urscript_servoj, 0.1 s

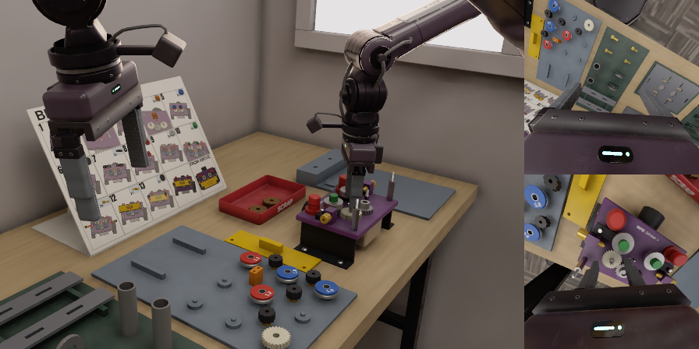R joints 101 47 -124 100 -62 2 -73, 473 -256 105, 0 0 -100, 56 -83 0, 47. L joints 132 43 -137 90 -70 37 152, 524 286 304, -4 -14 -99, -36 93 -11, 110. Torso joints 849. Base. Camera 85 652 541, 51 -77 -38, -82 -57 3
servoj([1.7542, 0.8250, -2.1697, 1.7407, -1.0897, 0.0429, -1.2707]) # right
rq_move(147) # right
servoj([2.3045, 0.7479, -2.3892, 1.5733, -1.2277, 0.6417, 2.6567]) # left
rq_move(0) # left
set_torso([0.849])
set_base([0.000, 0.000, 0.0000])

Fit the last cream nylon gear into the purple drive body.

servoj([1.8095, 0.8263, -2.1318, 1.7826, -1.1615, 0.0763, -1.2248]) # right
servoj([2.3036, 0.7472, -2.3897, 1.5713, -1.2274, 0.6424, 2.6555]) # left
set_base([0.000, 0.000, 0.0002])
